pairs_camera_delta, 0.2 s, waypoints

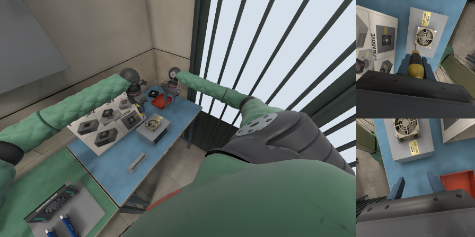R -72 -119 884, -25 84 48, -81 -45 37, 60. L -224 -58 714, 0 63 78, 79 48 -39, 29. Base. Head -38 50. Camera 770, 0 -64 -77

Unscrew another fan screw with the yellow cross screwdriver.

R: position x=+0 y=+0 z=+0 | L: position x=-1 y=+1 z=+2 rotation rx=-0.5 ry=-11.7 rz=-15.0 grip=-29 | base forward=+0 left=+0 turn_left=+0.0 | head pan=+0.5 tilt=+0.0
